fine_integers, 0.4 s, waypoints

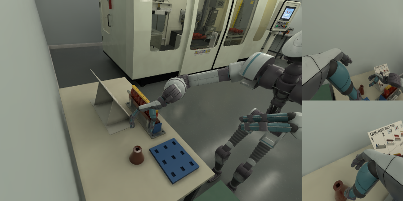R 871 -306 157, 49 40 -77, 64 -77 1, 80, tips 21 8 153, 34 108 155, 9 108 154. L 711 103 455, 7 -76 -65, -89 25 -38, 119, tips 21 14 152, 30 -130 154, 6 -130 154. Base. Camera 1212 187 769, -50 -64 -58, -82 56 9
87081,-30598,15700,-26027,-9365,-9316,8000,2143,767,15332,3365,10788,15464,883,10826,15423,71059,10280,45483,13728,-21531,10455,11900,2136,1351,15194,2993,-12958,15361,578,-13009,15449,0,0,0

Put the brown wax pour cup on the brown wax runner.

89594,-26986,12782,-25789,-6306,-10990,8033,2148,827,15332,3362,10825,15461,879,10867,15427,71076,10242,45504,13718,-21524,10465,11900,2134,1348,15194,2992,-12955,15362,578,-13005,15449,5,-24,1
